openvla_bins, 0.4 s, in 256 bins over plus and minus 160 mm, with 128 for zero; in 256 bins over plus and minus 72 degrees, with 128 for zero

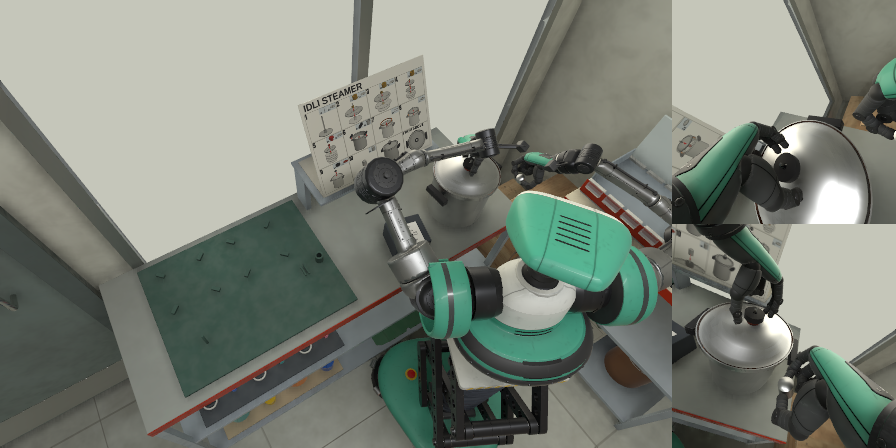R 561 -130 1323, -23 61 76, -41 -77 49, 8, tips 17 30 106, 18 63 108, 6 45 63, -10 43 56, -22 42 51. L 417 -189 1330, 2 54 84, -7 84 -54, 60, tips 15 -9 125, 24 -84 125, 6 -84 125, -10 -40 66, -21 -39 60. Base. Camera 1252, 0 -54 -84

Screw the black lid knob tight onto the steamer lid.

128 128 128 128 128 128 0 128 128 128 128 128 128 128 128 128 128 128 128 128 128 128 128 128 128 128 84 58 159 128 128 128 128 128 128 128 128 128 128 128 128 128 128 128 128 128 128
